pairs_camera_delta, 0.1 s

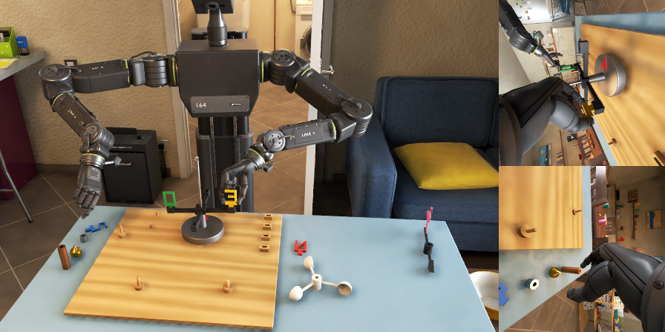R -448 117 1256, -48 87 16, 48 40 -78, 30, tips 12 10 105, 12 68 105, 6 37 62, -8 34 55, -18 33 50. L -49 93 1273, -8 91 -41, 99 4 -11, 16, tips 13 -20 104, 13 -60 105, 6 -36 58, -8 -34 52, -17 -33 47. Base. Camera 797, -2 -88 -47

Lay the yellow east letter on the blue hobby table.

R: position x=+0 y=-2 z=-5 rotation rx=-0.2 ry=+0.0 rz=+0.0 grip=+1 thumb thumb_x=+0 thumb_y=+0 thumb_z=+0 middle middle_x=+0 middle_y=+0 middle_z=+0 ring ring_x=+0 ring_y=-1 ring_z=+1 little little_x=+0 little_y=+0 little_z=+0 | L: position x=+0 y=-21 z=-12 rotation rx=+0.0 ry=+0.0 rz=-0.1 grip=-15 thumb thumb_x=+1 thumb_y=-6 thumb_z=-1 index index_x=+1 index_y=+7 index_z=-2 middle middle_x=+0 middle_y=+0 middle_z=-1 ring ring_x=+0 ring_y=+0 ring_z=+0 little little_x=+0 little_y=+0 little_z=+0 | base forward=+0 left=+0 turn_left=+0.0
